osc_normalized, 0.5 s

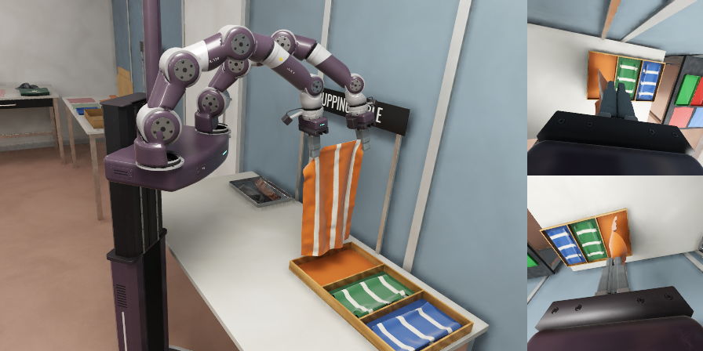R 443 131 493, 14 11 -98, -72 70 -2, 2. L 597 294 492, 29 5 -96, 69 -70 17, 6. Base. Camera 603 -1120 885, -24 90 -36, 96 27 6

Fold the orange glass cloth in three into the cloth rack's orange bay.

[0.000, 0.000, 0.000, 0.000, 0.000, 0.000, 1.00, 0.000, 0.000, 0.000, 0.000, 0.000, 0.000, 0.96, 0.000, 0.000, 0.000]
